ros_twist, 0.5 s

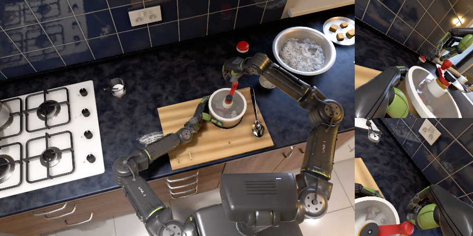R 632 -175 173, 0 0 -100, 91 41 0, 4, tips 15 38 125, 24 57 126, 7 57 126, -10 40 66, -22 39 59. L 550 -103 67, 0 -97 -26, -100 1 0, 96, tips 15 32 110, 21 -118 117, 4 -116 119, -12 -113 118, -27 -105 102. Base. Camera -39 186 1263, 44 -7 -89, -25 -97 -4

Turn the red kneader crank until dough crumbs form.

right_twist: {linear: {x: -0.003, y: 0.000, z: 0.002}, angular: {x: 0.00, y: 0.00, z: 0.00}}
right_gripper: {position: 0.005}
right_thumb: {thumb_x: 0.000, thumb_y: 0.000, thumb_z: 0.000}
right_index: {index_x: 0.000, index_y: 0.000, index_z: 0.000}
right_middle: {middle_x: 0.000, middle_y: 0.000, middle_z: 0.000}
right_ring: {ring_x: 0.000, ring_y: 0.000, ring_z: 0.000}
right_little: {little_x: 0.000, little_y: 0.000, little_z: 0.000}
left_twist: {linear: {x: 0.000, y: 0.000, z: 0.000}, angular: {x: 0.00, y: 0.00, z: 0.00}}
left_gripper: {position: 0.096}
left_thumb: {thumb_x: 0.000, thumb_y: 0.000, thumb_z: 0.000}
left_index: {index_x: 0.000, index_y: 0.000, index_z: 0.000}
left_middle: {middle_x: 0.000, middle_y: 0.000, middle_z: 0.000}
left_ring: {ring_x: 0.000, ring_y: 0.000, ring_z: 0.000}
left_little: {little_x: 0.000, little_y: 0.000, little_z: 0.000}
cmd_vel: {linear: {x: 0.000, y: 0.000}, angular: {z: 0.000}}
